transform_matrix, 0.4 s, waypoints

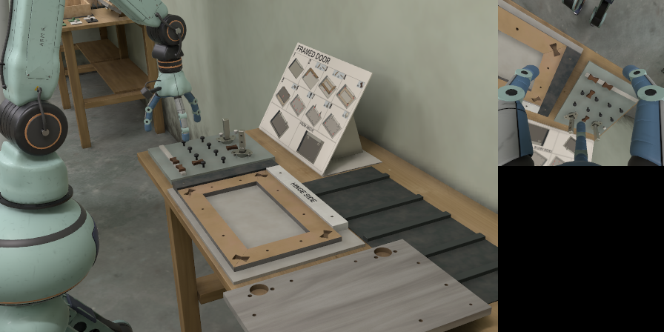R 318 101 153, 0 0 -100, 2 100 0, 137, tips 0 -77 147, 66 38 147, -66 38 147. Base. Camera -71 -1340 699, 34 84 -41, 92 -40 -5
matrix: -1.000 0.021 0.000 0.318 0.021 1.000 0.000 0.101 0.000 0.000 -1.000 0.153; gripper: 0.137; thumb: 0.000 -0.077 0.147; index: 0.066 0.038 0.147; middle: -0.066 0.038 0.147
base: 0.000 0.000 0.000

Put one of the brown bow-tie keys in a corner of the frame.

matrix: -1.000 0.009 0.000 0.323 0.009 1.000 0.000 0.121 0.000 0.000 -1.000 0.135; gripper: 0.105; thumb: 0.000 -0.064 0.147; index: 0.050 0.029 0.147; middle: -0.050 0.030 0.147
